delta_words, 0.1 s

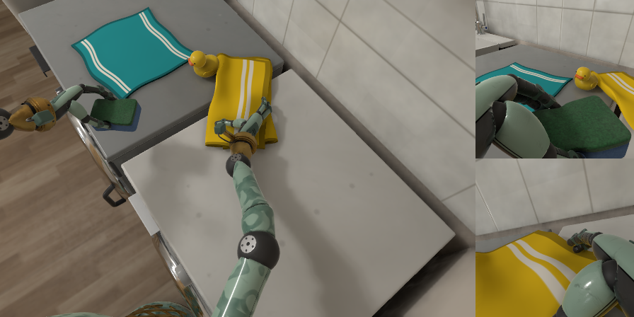R 43 696 482, -42 45 79, 86 -7 50, 81, tips 13 -31 89, 18 110 90, 4 111 90. L -244 579 387, 74 67 3, 0 4 -100, 49, tips 13 -6 104, 18 -68 106, 4 -69 105. Camera 710, 5 90 44, 100 -6 0

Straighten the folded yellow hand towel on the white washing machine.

R left 1 down 2 away 2 ccw 3t499499499i500500500m497499501 L right 0 close 15t501496500i500502500m500503499
